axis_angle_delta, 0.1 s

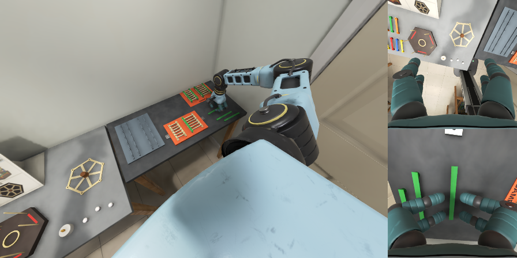R 383 -555 817, 0 0 -100, 99 -13 0, 22, tips 19 -19 109, 19 19 109, -19 19 109, -19 -19 109. L 533 248 1180, 0 0 -100, 0 -100 0, 112, tips 19 66 131, 19 -66 131, -19 -66 131, -19 66 131. Base. Head -47 57. Camera 102 -53 1431, 38 -40 -84, -73 -69 0

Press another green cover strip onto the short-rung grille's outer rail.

right position: 0.0 -0.1 -1.9; rotation: -0.08 -0.07 -0.99 4.0; gripper: 2.2; thumb: 0.0 0.0 0.1; index: 0.0 0.0 0.1; middle: 0.0 0.0 0.1; ring: 0.0 0.0 0.1
left position: 0.0 0.0 0.0; rotation: -0.74 0.67 0.03 0.1
base: 0.0 0.0 0.0
head: 0.1 0.0
